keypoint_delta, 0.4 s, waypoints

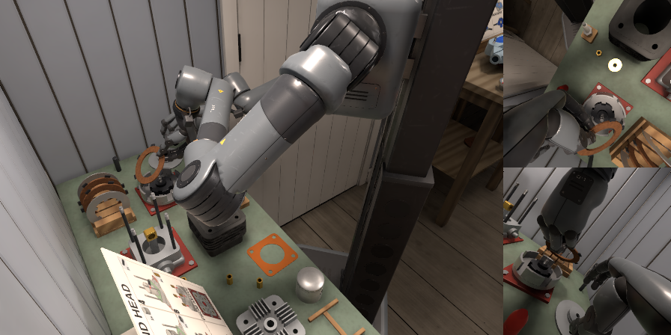R -223 654 876, -45 87 -20, -79 -50 -35, 64, tips 17 6 124, 27 86 125, 6 87 125, -13 40 67. L -240 609 748, -81 57 -15, -50 -80 -32, 0, tips 17 -39 123, 24 -55 125, 6 -54 124, -14 -43 56. Base. Camera 743, -1 66 75, 100 2 0

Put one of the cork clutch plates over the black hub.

R500500500504502502496498498t500499500i500500500m500501500r500501499 L518515485495495521496496512t501488496i500506498m500505497r500500500 B500500500
